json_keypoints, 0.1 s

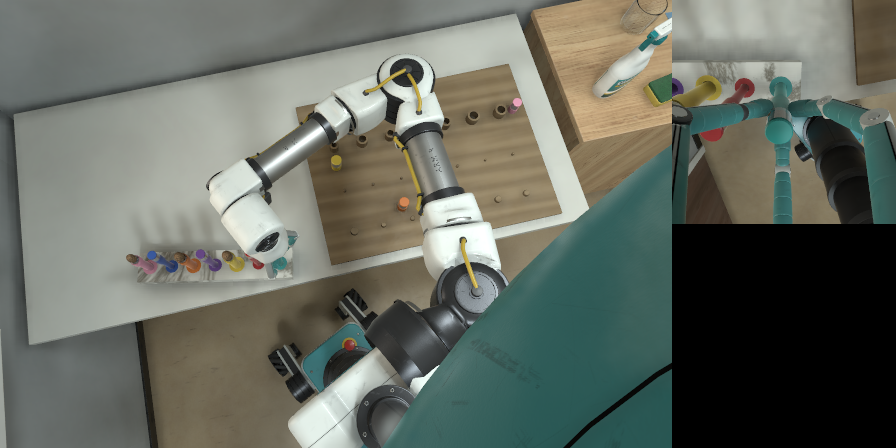R 341 -28 144, 2 -2 -100, -92 -40 -1, 15, tips 0 -18 198, 10 5 199, -12 5 199. Base. Camera 91 1 1212, 20 -16 -97, -62 -79 0
{"arm": {"points": [338.0, -24.9, 263.4, 356.8, -20.8, 143.7, 324.3, -35.0, 143.3], "thumb": [0.0, -17.7, 198.4], "index": [10.4, 4.7, 198.8], "middle": [-12.2, 5.3, 198.6]}, "base": [0.0, 0.0, 0.000]}

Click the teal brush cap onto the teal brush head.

{"arm": {"points": [338.0, -25.0, 262.7, 359.5, -19.7, 142.9, 321.7, -36.2, 142.6], "thumb": [0.0, -21.1, 198.6], "index": [13.3, 6.3, 199.0], "middle": [-15.0, 6.9, 198.8]}, "base": [0.0, -0.1, 0.000]}
